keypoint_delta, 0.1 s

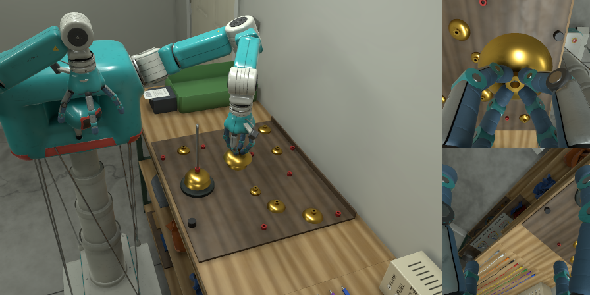R -306 544 858, 0 100 0, 94 0 34, 126, tips 0 -73 123, 72 0 123, 0 72 123, -72 0 123. L 71 681 913, 0 100 0, -41 0 -91, 12, tips 0 12 123, 14 0 124, 0 -13 123, -12 0 123. Base. Camera 998, 2 60 80, 100 -3 0

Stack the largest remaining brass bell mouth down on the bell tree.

R500500500500500500500500500t500500500m500500500 L471489480504500511494500489t500490495i484499492m499513494r512499494 B500500500
